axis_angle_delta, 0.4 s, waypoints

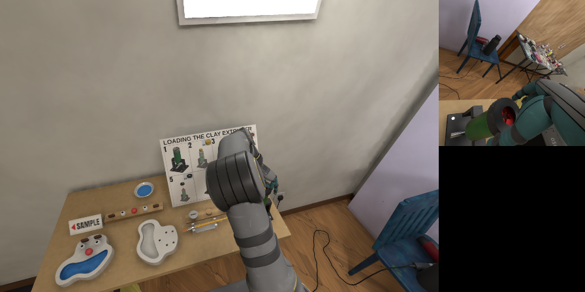R 417 -145 178, 0 0 -100, -74 -68 0, 49, tips 13 -3 105, 12 82 105, 5 36 60. Base. Camera 22 136 759, 74 -20 -64, -27 -96 0

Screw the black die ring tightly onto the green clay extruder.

position: 0.2 -0.1 0.0; rotation: 0.00 0.00 1.00 63.0; gripper: 4.9; thumb: 0.0 0.0 0.0; index: 0.0 0.0 0.0; middle: 0.0 0.0 0.1
base: 0.0 -0.1 0.0
